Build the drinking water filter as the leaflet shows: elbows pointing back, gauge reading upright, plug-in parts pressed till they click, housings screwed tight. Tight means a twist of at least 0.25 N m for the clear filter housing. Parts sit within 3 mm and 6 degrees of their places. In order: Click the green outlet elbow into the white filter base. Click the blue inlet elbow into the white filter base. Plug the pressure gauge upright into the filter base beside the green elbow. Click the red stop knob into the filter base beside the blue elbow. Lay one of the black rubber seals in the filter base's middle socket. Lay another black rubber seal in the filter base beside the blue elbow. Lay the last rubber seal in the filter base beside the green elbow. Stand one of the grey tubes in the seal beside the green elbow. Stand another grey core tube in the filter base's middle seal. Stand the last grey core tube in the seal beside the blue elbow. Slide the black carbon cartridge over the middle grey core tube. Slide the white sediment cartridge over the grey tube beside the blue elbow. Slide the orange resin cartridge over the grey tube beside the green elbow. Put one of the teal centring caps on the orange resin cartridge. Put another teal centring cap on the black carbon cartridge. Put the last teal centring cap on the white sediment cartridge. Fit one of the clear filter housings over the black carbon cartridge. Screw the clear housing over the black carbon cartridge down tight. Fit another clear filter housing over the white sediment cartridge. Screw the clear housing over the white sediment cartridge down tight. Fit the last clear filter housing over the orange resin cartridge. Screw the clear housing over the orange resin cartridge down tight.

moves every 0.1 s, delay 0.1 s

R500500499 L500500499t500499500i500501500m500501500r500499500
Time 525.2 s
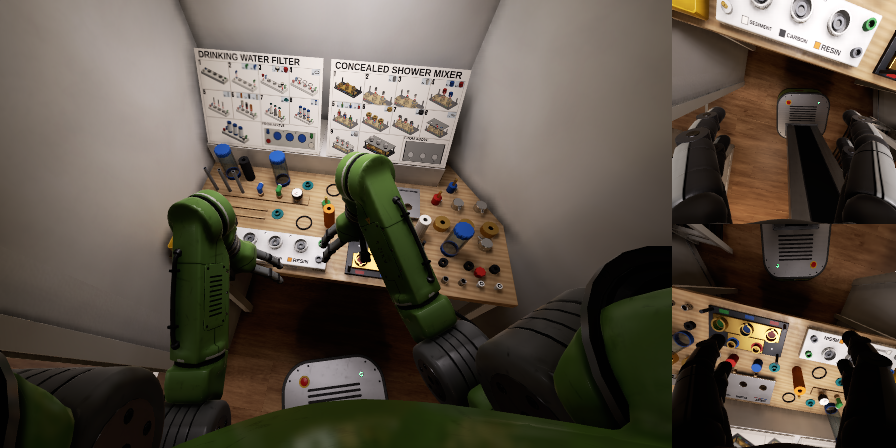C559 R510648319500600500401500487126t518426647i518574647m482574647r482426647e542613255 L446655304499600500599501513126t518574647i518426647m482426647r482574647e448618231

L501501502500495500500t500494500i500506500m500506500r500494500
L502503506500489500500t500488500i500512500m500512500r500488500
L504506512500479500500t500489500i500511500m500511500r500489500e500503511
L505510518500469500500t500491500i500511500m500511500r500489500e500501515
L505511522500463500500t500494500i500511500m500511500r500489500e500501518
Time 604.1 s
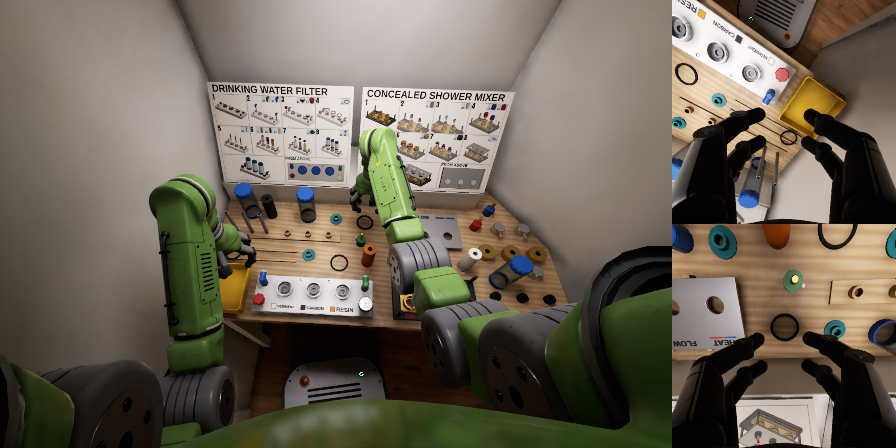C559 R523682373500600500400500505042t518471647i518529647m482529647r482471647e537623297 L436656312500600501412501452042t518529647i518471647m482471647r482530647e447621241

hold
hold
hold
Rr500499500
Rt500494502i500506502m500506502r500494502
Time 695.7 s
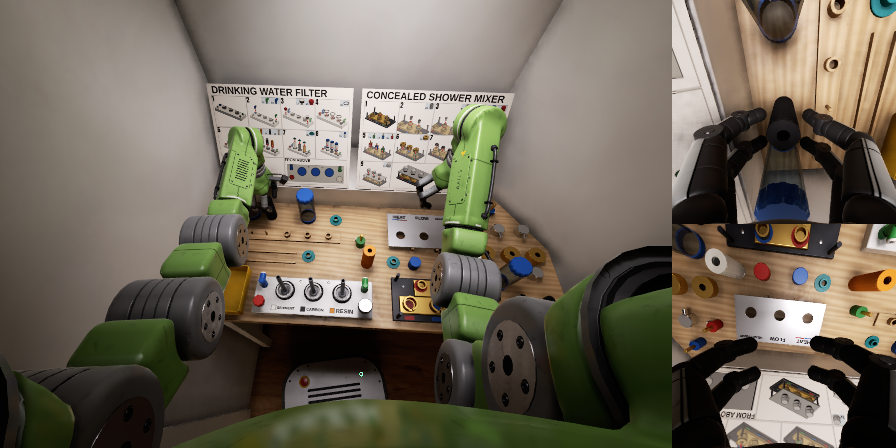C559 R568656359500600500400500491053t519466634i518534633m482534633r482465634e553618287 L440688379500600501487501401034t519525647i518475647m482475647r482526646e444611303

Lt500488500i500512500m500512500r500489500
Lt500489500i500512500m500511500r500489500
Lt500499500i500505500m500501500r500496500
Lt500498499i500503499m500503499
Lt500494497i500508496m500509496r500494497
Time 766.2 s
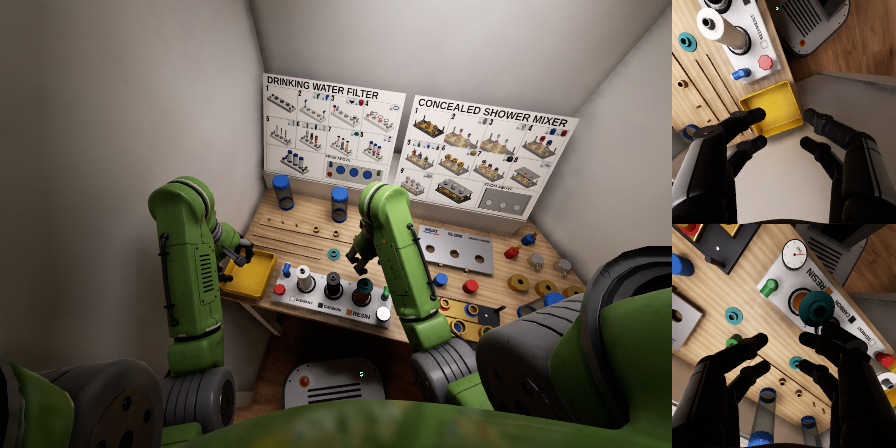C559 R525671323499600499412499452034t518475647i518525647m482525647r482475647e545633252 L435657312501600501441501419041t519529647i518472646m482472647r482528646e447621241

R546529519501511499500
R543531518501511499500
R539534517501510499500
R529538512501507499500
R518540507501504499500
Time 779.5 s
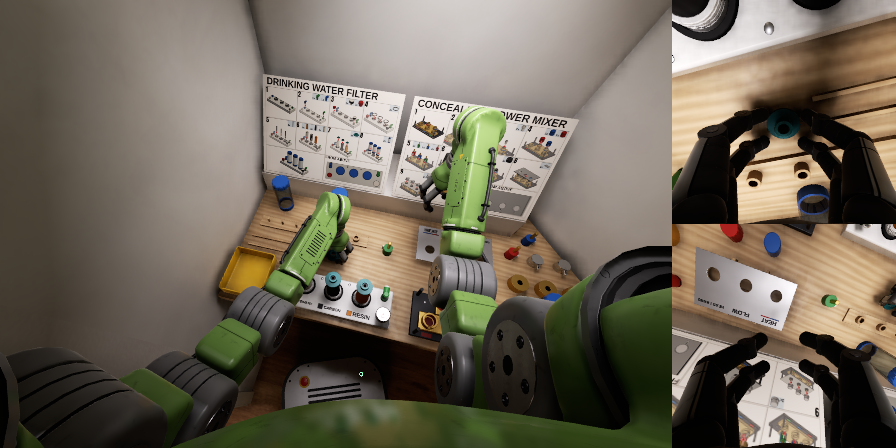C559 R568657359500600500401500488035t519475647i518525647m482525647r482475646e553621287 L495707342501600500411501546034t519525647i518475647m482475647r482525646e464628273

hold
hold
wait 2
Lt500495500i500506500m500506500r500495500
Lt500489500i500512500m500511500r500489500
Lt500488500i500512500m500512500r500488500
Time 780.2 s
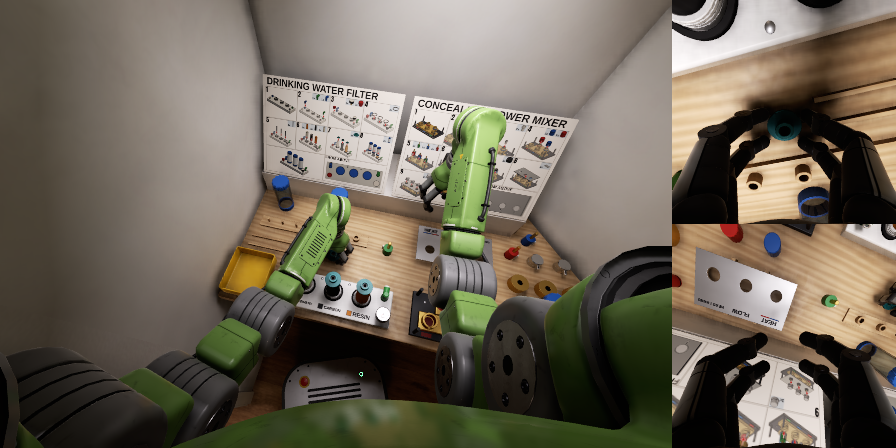C559 R568657359500600500401500488035t519475647i518525647m482525647r482475646e553621287 L495707342501600500411501546028t519522647i518478647m482478647r482523646e464628273

Lt500497499i500505498m500504499r500496499
Lt499495498i500509496m500509497r500491497
Lt499492496i500514494m500514494r500486494
Li500514495
hold
hold
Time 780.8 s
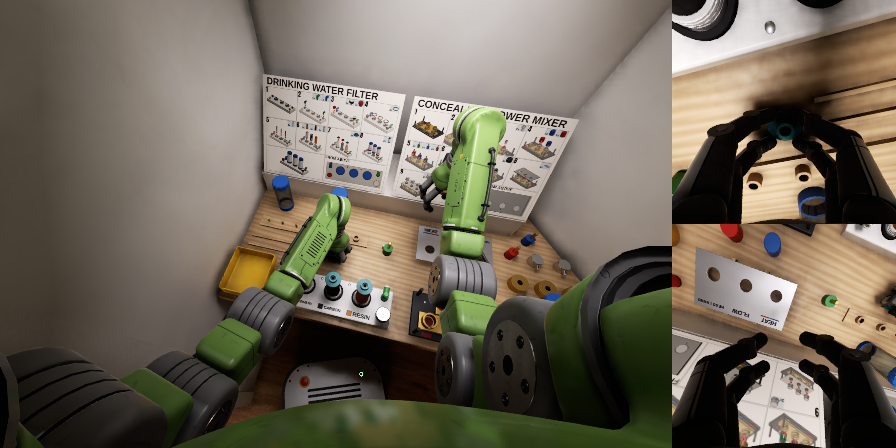C559 R568657359500600500401500488035t519475647i518525647m482525647r482475646e553621287 L495707342501600500411501546015t519516646i518484647m482484647r482518647e464628273

L499492498
L499483498
L500471498
L499461497
L494455492500501500500
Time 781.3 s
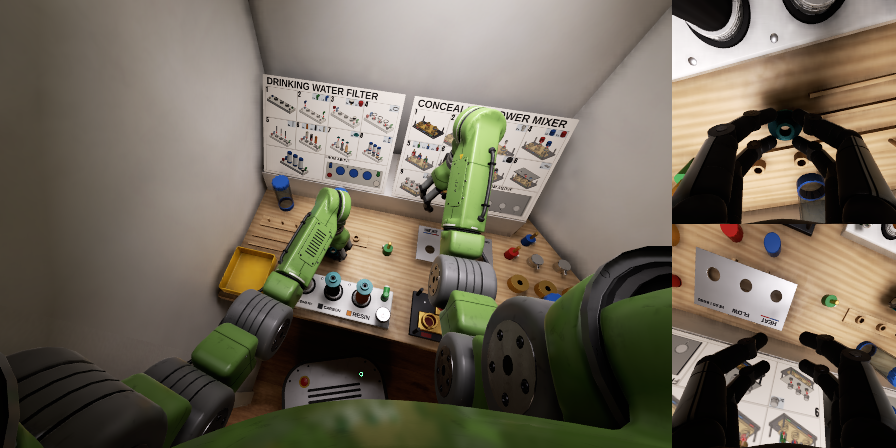C559 R568657359500600500401500488035t519475647i518525647m482525647r482475646e553621287 L495696342501600500411501546015t519516646i518484647m482484647r482518647e463627271

L488455485499503500500
L483458478499504500500
L479460473499505500500
L475462469499506501500
L475464467499506501500
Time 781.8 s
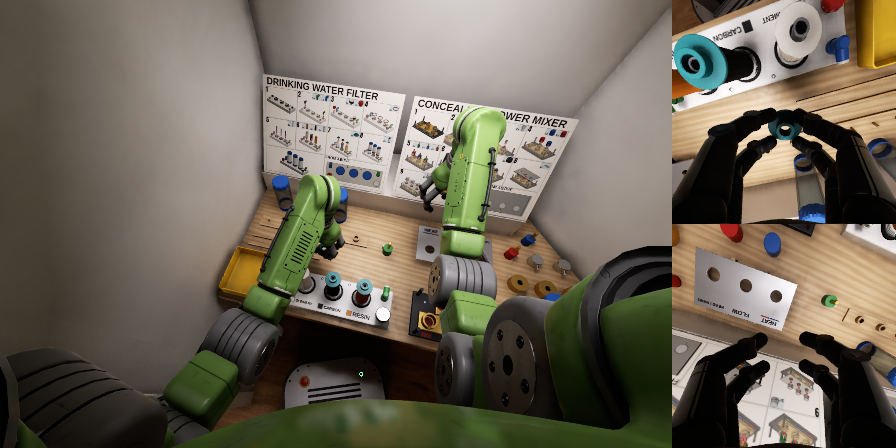C559 R568657359500600500401500488035t519475647i518525647m482525647r482475646e553621288 L486674330502600501415501553015t519516646i518485647m482484647r482518647e457624259

L475468466499506501500
L477474466499506501500
L480488471499505501500
L484502479498503501500
L490511488498502500500
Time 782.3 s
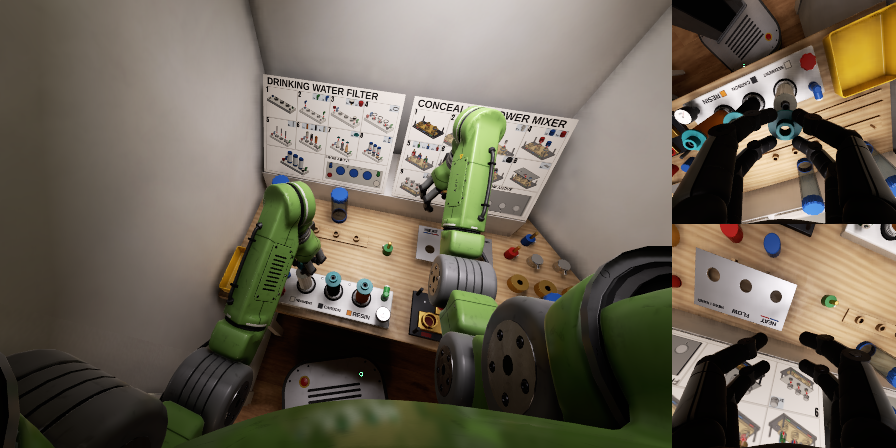C559 R568657359500600500401500488035t519475647i518525647m482525647r482475646e554621288 L476664316501600501420501560015t519516646i518485647m482484647r482518647e451621245

L496514495499501500500
L499510499
hold
hold
hold
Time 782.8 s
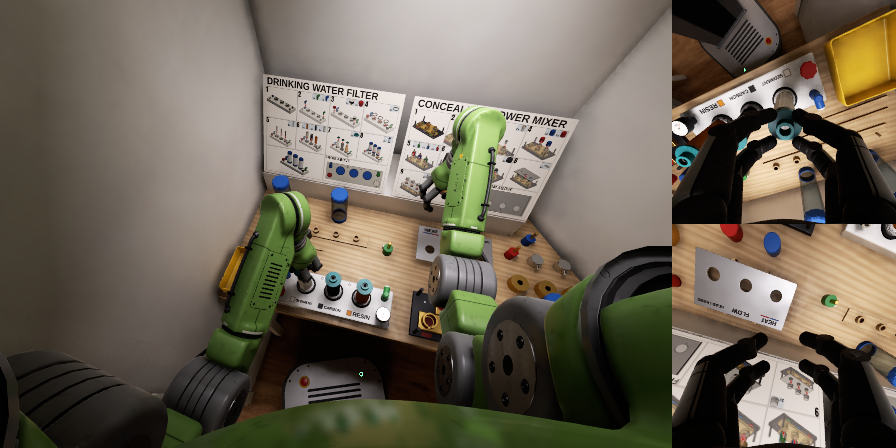C559 R568657359500600500401500488035t519475647i518525647m482525647r482475646e553621288 L475668314501600499421501561015t519516646i518484647m482484647r482518647e450623243

hold
hold
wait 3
L500500499
hold
hold
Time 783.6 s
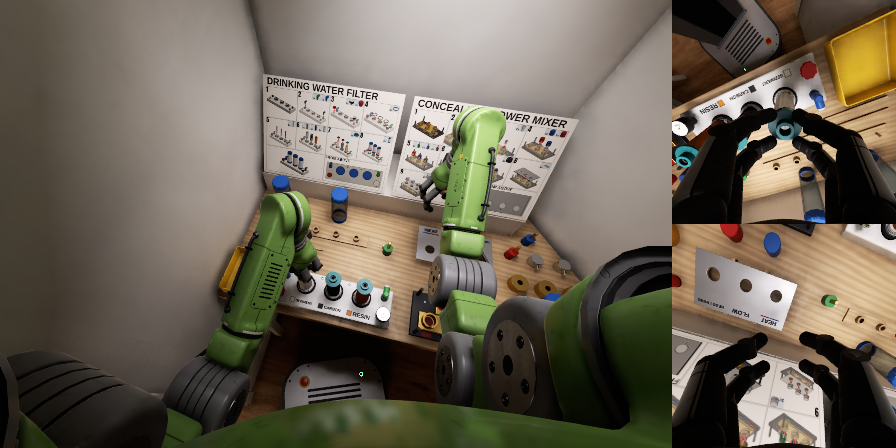C559 R568657359500600500401500488035t519475647i518525647m482525647r482475646e553621288 L475668315501600500421501561015t519516646i518484647m482484647r482518647e450623243

hold
L500501499
L500503499
L500505499
L500506499
L499505499
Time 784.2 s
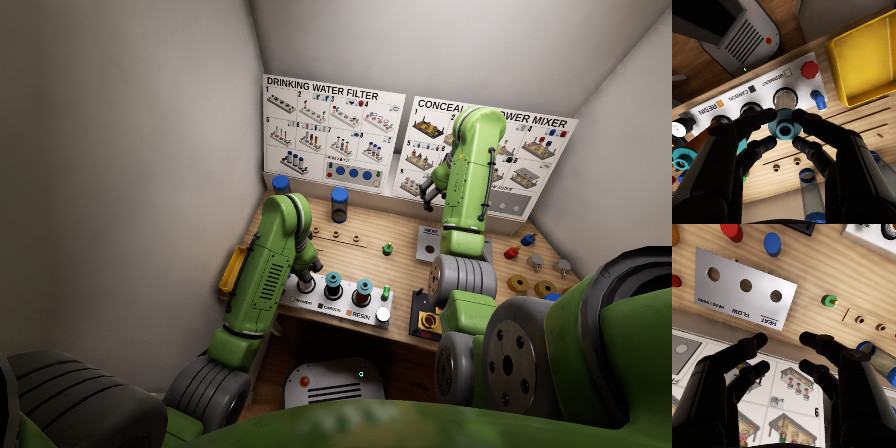C559 R568657359500600500401500488035t519475647i518525647m482525647r482475646e553621288 L475670315501600499421501561015t519516646i518484647m482484647r482518647e450624243

L499504498
hold
L500500499
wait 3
L500503499
L500505500
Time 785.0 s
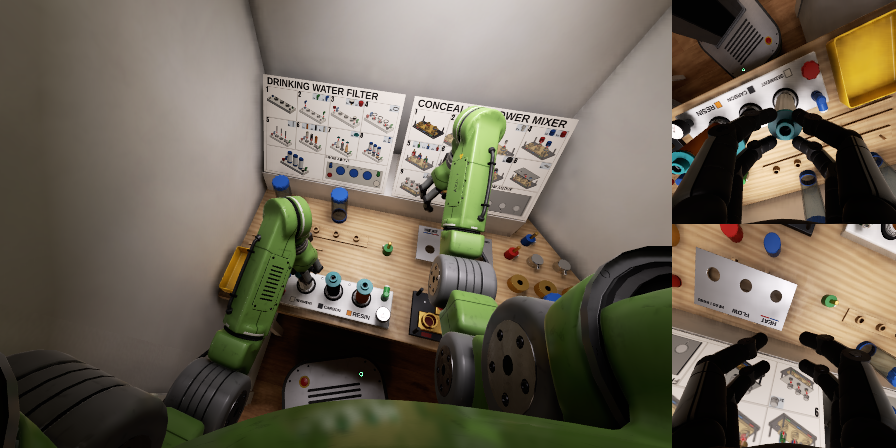C559 R568657359500600500401500488035t519475647i518525647m482525647r482475646e553621288 L475672315501600500421501561015t519516646i518484647m482484647r482518647e450624243

L499504500
hold
hold
Rt500498500i500503500m500503500r500498501
Rt500492500i500508500m500508500r500492501 Lt500496498i500509496m500508496r500490496
Rt500489500i500511500m500511500r500489500 Lt500503500i500498499m500498499r500500499
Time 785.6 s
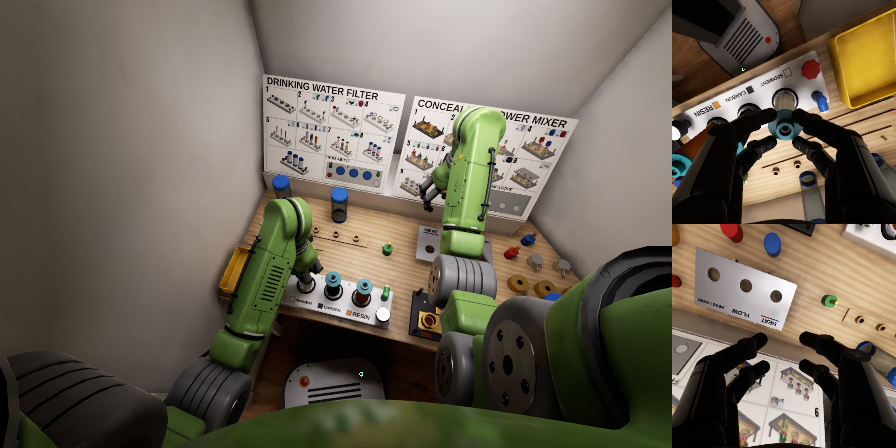C559 R568657359500600500401500488038t519473647i518527647m482527647r482473647e553622288 L475673315501600500421501561015t519516646i518484647m482484647r482518647e450625243

Lt500509501i500491500m500491500r500506500
L500500498t500510501i500490500m500490501r500507500
Lt500506501
Rr500499500 Lt500502500i500497500m500497500
Lr500501500
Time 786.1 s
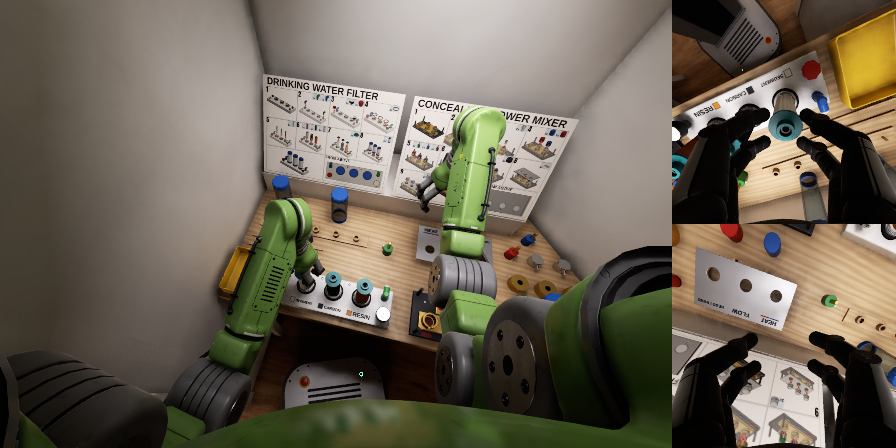C559 R568657359500600500401500488057t519463647i518536647m482537647r482463647e553621288 L475673315501600500421501561034t519525647i518475646m482475647r482525647e450625243

R498499499500499500500 L499498499
R492499501500496500500 L499493500
R484499504500492500500e498500502 L499487500e501490502
R471500507500486500500 L493479500500498500500
R460500511500480500500 L485473500500495500500
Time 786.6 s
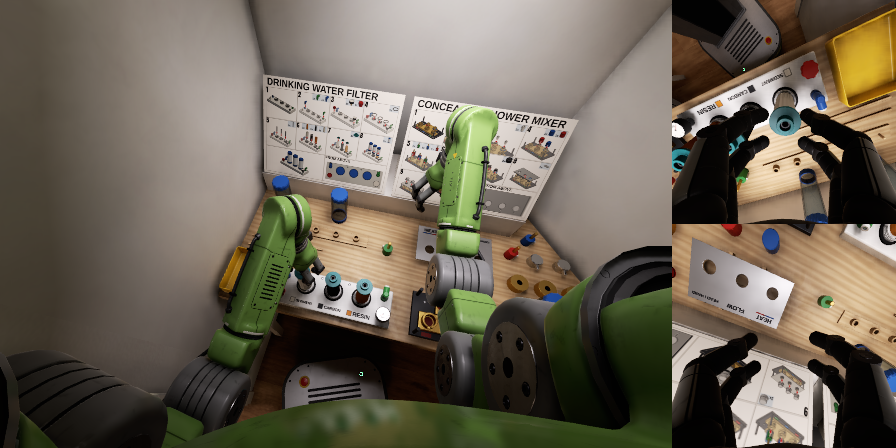C559 R561658361500600500403500476057t519463647i518536647m482537647r482463647e551622289 L474669315501600500420501560034t519525647i518475646m482475646r482525647e450622243

R451501513500475500500 L473474502500491500500
R446500515501472500500 L464479504500488501500
R444501516501471500500 L463486504500487501500
R444500517501471500500 L467490504500489501500
R444500517500471500500 L477493503500492501500
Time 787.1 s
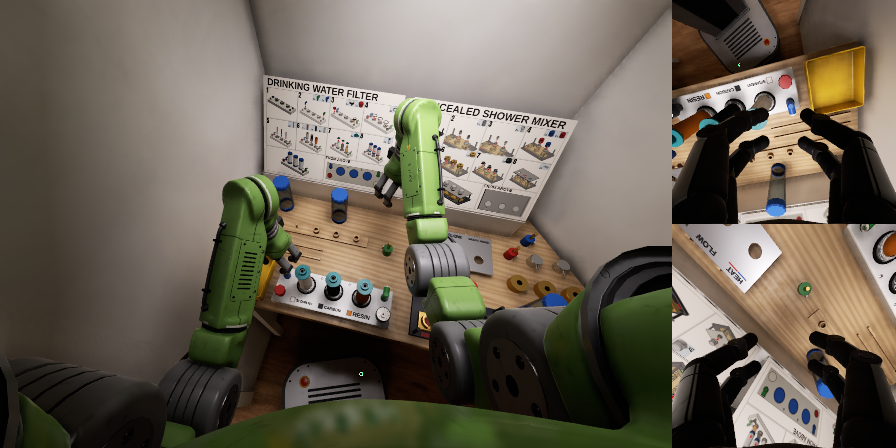C559 R534659370501600500426500432057t519463647i518536647m482537647r482463647e541619296 L458659317501600500410501544034t519525647i518475646m482475646r482525647e449617243

R444500516500471501500 L486495502500495501500
R445504517501472501500 L494498500500497500500
R448508517501473501500
R455515514501476501500
R464520509501481501500
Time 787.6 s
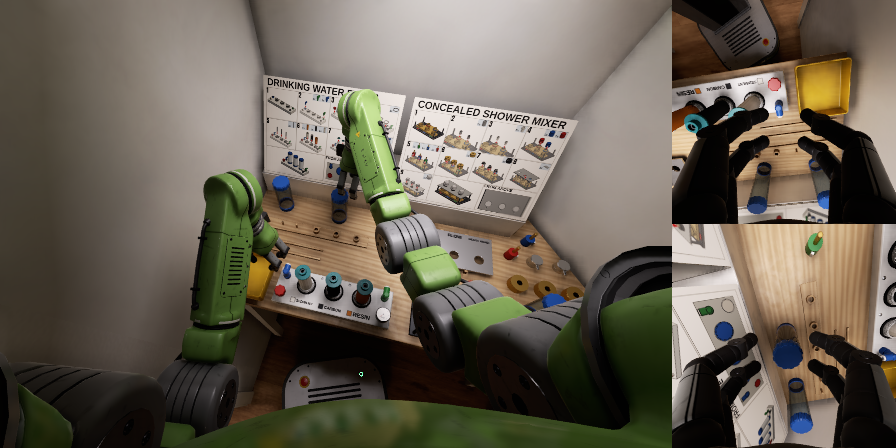C559 R506663379501600499468499405058t519463647i518537647m482537647r482463647e528613306 L455658318501600500408501539034t519525647i518475646m482475646r482525647e448617243

R479521504501489501500
R493517501
R500510499502499501500
hold
hold
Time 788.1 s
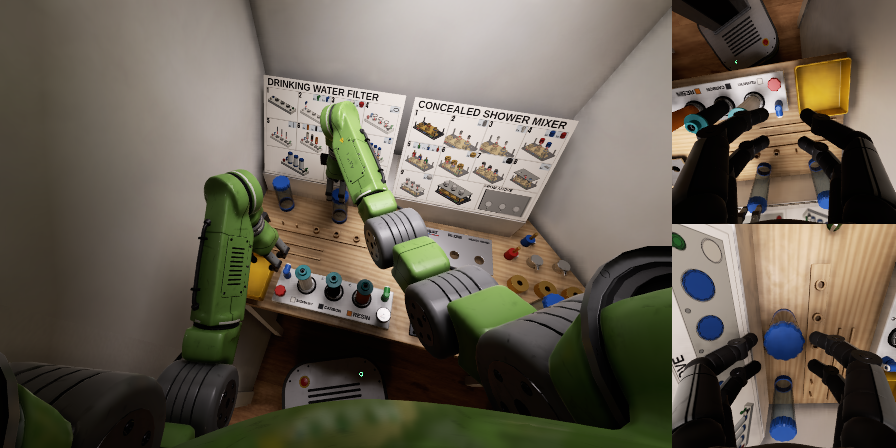C559 R500670380500600500479500402058t519463647i518537647m482537647r482463647e525614306 L455658317501600500408501539034t519525647i518475646m482475646r482525647e448617243

L500499499
hold
hold
hold
hold
hold
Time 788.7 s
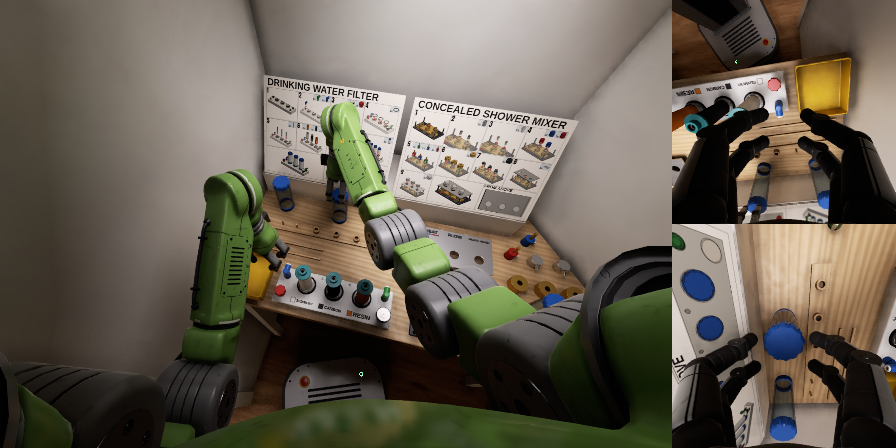C559 R500670380500600500478500402058t519463647i518537647m482537647r482463647e525614306 L454658318501600500408501539034t519525647i518475646m482475646r482525647e448617243

hold
R501498499 L501499499
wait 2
L501500499
R501499498
R501500498e500505503
R501505498499501500500e500505502
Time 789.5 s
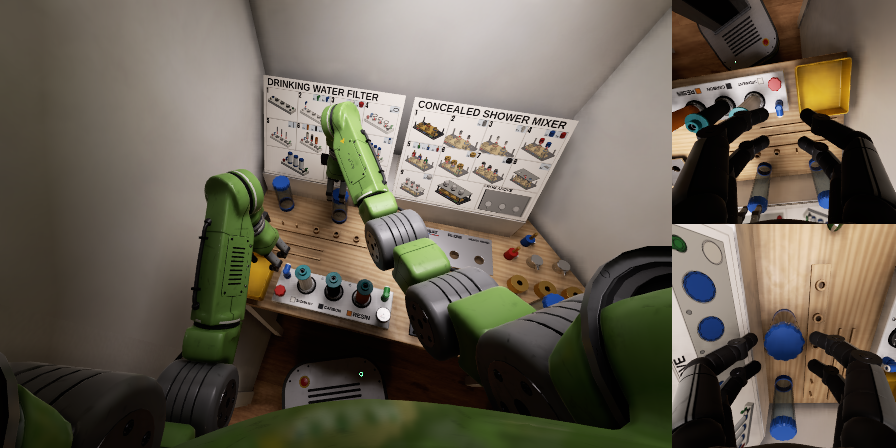C559 R500669380500600500478500402058t519463647i518537647m482537647r482463647e526614306 L455657318501600500408501539034t519525647i518475646m482475646r482525647e448616243

R502511498e500503501
R502514499
R501514498
R501508499
hold
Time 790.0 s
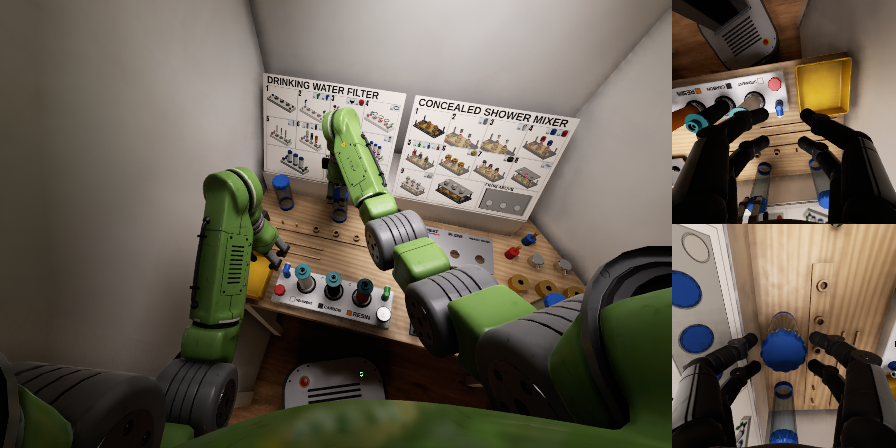C559 R501675380500600499478499403058t519463647i518537647m482537647r482463647e526615306 L455656318501600500408501539034t519525647i518475646m482475646r482525647e448616243

hold
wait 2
Rt500506500i500494500m500494500r500506500
Rt500511500i500489500m500489500r500511500
Rt500512500i500488500m500488500r500512500
Rt500503499i500495499m500495499r500505499
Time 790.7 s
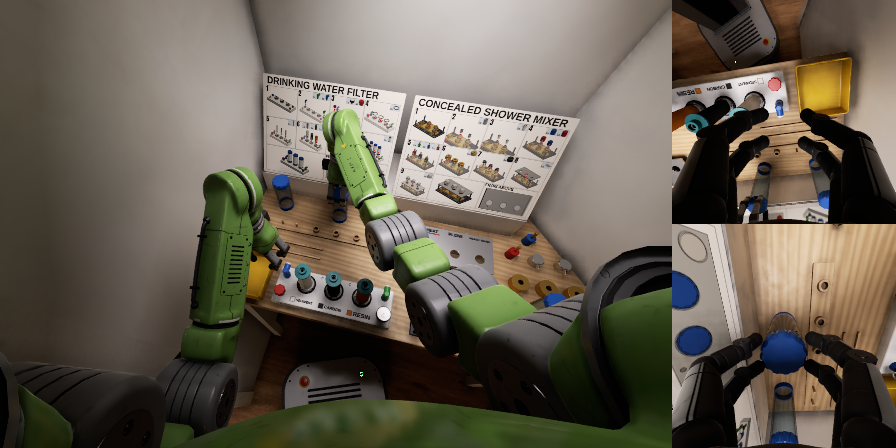C559 R501675380500600499478499403040t519472647i518528647m482530647r482470647e526615306 L455656318501600500408501539034t519525647i518475646m482475646r482525647e449616243

Rt500508497i500487496m500486496r500514496
Rt500516494i500475491m500474491r500525491
Rt500520493i500472489m500471489r500530489
Rt500521493i500470488m500469488r500532488
R500495498i500471488
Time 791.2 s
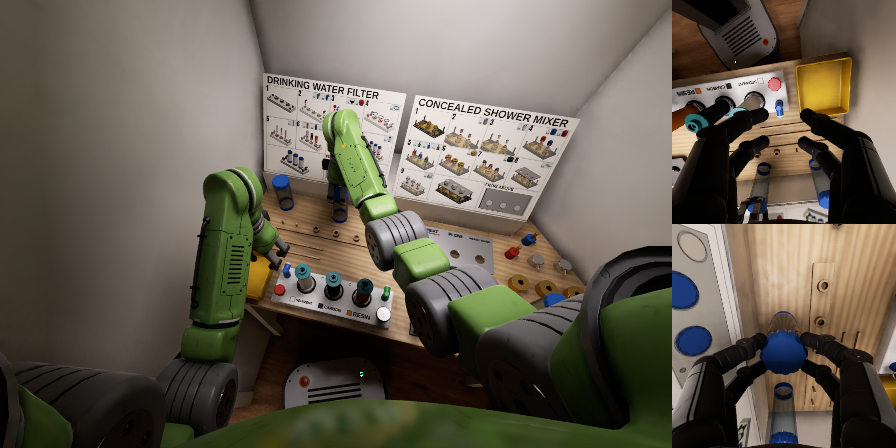C559 R501675380500600499478499403036t519474646i518526646m482527646r482472646e526615306 L455656318501600500408501539034t519525647i518475646m482475646r482525647e448616243

R500487498t499514496i500479493m500478493r500523493
R500475499t499513496i500480493m500479493r500522493
R500463499
R502457498500506500500t500516495i500477492m500475491r500525491
R506459497500517500500t500518494i500474490m500472490r500528490
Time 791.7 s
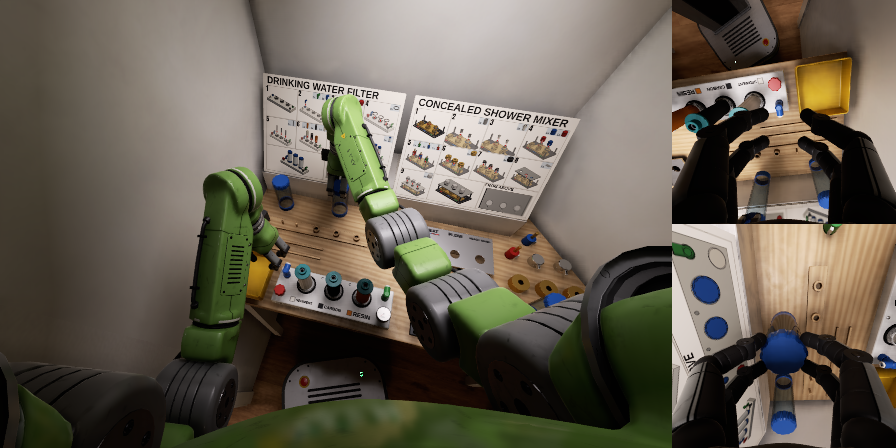C559 R501661379500600500475500403036t519474646i518526646m482527646r482472646e526612307 L455656318501600500408501539034t519525647i518475646m482475646r482525647e449616243

R509465496499528500500t499520493i500471489m500469488r500531488
R512473495499535500500
R513480494499538500500
R513484494499539500500e505494499 Le500501501
R513486494499540500500
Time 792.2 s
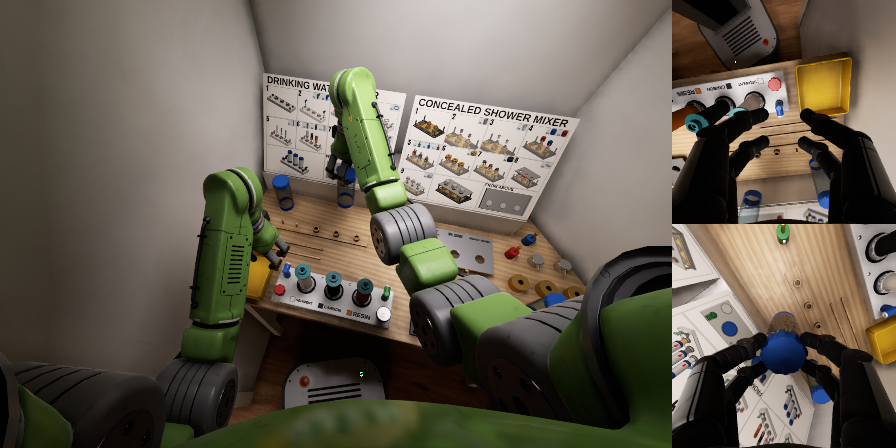C559 R507648377499600500424499435036t519474646i518526646m482527646r482472646e528609306 L455657318501600500408501539034t519525647i518475646m482475646r482525647e448616243

R513488493499540499500
R513490493500539499500
R512489493500538500500
R513490493500538500500
R514491493499539500500
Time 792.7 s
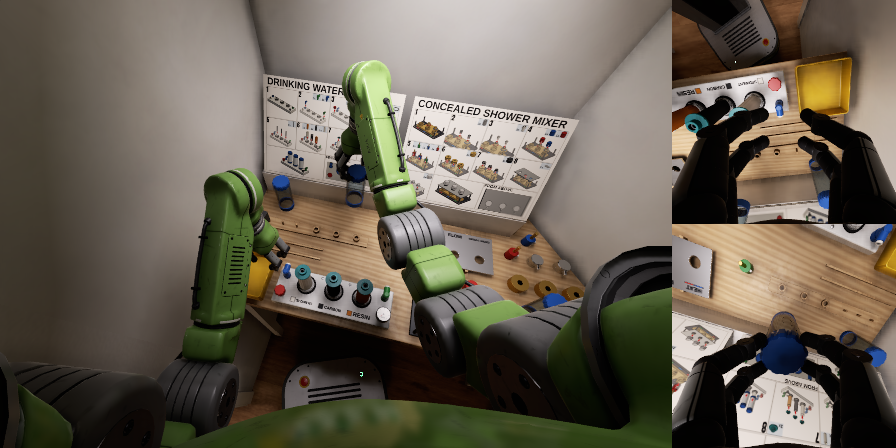C559 R514643374499600501400499502036t519474646i518526646m482527646r482472646e531609304 L455657318501600500408501539034t519525647i518475646m482475646r482525647e448617243

R514491493499539500500
R513489494500538500500
R513489494500538500500
R513490494500539500500
R512490493500539500500
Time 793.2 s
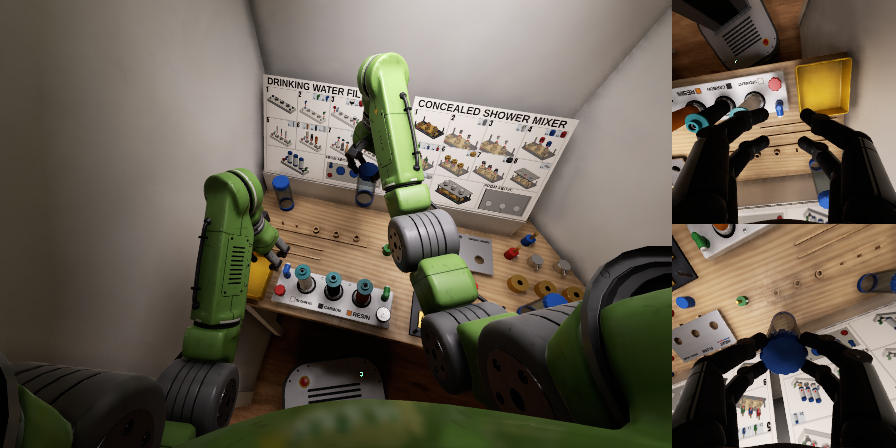C559 R520638371499600501426499567036t519474646i518526646m482527646r482472646e535604301 L455657318501600500408501539034t519525647i518475646m482475646r482525647e448617244

R512490493500539500500
R513490493500538500500
R513490493500538500500
R513490493500539500500
R513490493499539500500
